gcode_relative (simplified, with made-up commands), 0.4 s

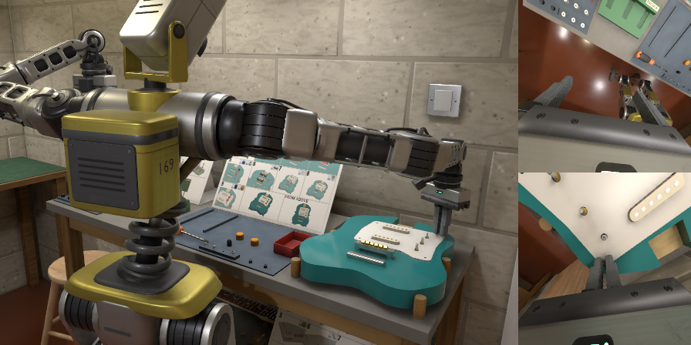R 481 -551 70, 0 0 -100, 63 78 0, 8. L 305 371 322, 0 0 -100, 0 -100 0, 110. Base. Camera -687 -487 503, 90 34 -26, 36 -93 1

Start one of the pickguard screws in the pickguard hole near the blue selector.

T1 G91 G1 X0.0 Y0.2 Z-1.7 A0.0 B-0.1 C-39.4 S0.4
